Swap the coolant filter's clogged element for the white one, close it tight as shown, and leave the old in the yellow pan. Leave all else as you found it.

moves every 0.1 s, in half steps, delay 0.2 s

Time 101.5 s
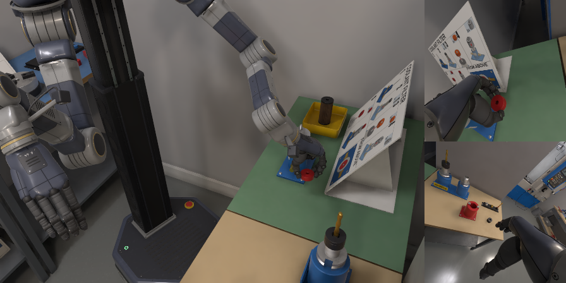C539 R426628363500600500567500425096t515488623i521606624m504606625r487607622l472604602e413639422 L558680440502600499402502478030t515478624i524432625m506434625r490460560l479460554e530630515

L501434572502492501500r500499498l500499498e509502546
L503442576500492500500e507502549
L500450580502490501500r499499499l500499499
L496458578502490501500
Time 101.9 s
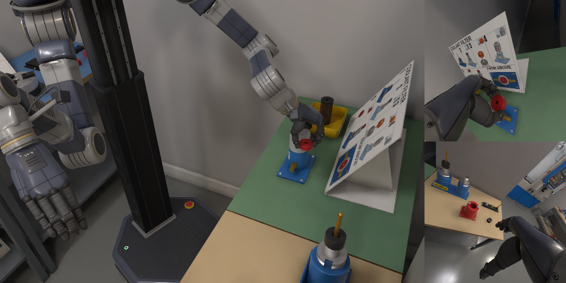C539 R426628363500600500567500425096t515488623i521606624m504606625r487607622l472604602e413639422 L558664455502600499404501471029t515478624i524432625m506434625r490459557l479459552e532630526

L496480561501492498500
L497500542503494500500r500499499
L498508520502498501500
L500508507
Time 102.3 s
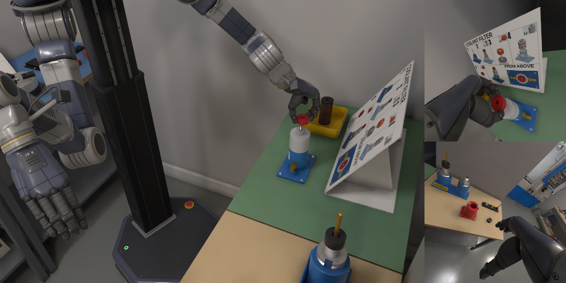C539 R426628363500600500567500425096t515488623i521606624m504606625r487607622l472604602e413639422 L558658469502600499406502465029t515478624i524432625m506434625r490458557l478458551e530632535

L500506500
L500504500
L499502502
hold
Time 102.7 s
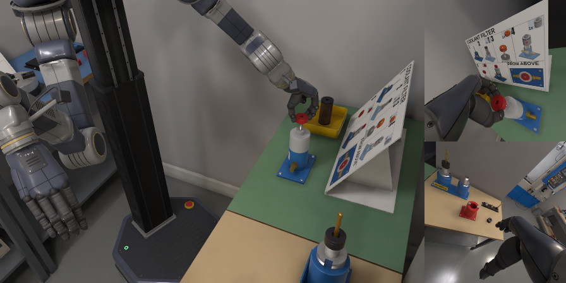C539 R426628363500600500567500425096t515488623i521606624m504606625r487607622l472604602e413639422 L558659470502600500406501465029t515478624i524432625m506434625r490457556l478458551e529633536

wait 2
L499500502
L500502503
L499506504
L499510504
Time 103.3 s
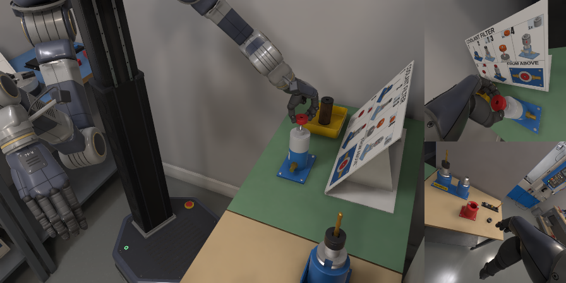C539 R426628363500600500567500425096t515488623i521606624m504606625r487607622l472604602e413639422 L558660471502600500406501465029t515478624i524432625m506434625r490457556l478458551e529633536

L499510502
L499510502
L499510502
L499510502
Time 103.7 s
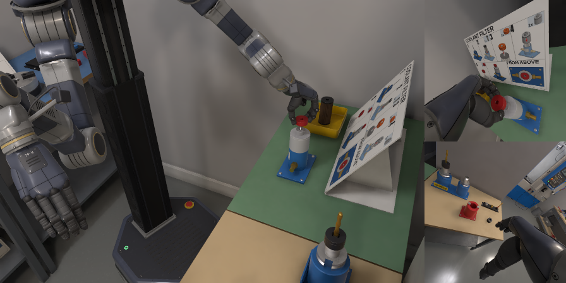C539 R426628363500600500567500425096t515488623i521606624m504606625r487607622l472604602e413639422 L558662471502600500406501465029t515478624i524432625m506434625r490457556l478458551e527634537

L499510502
hold
hold
hold
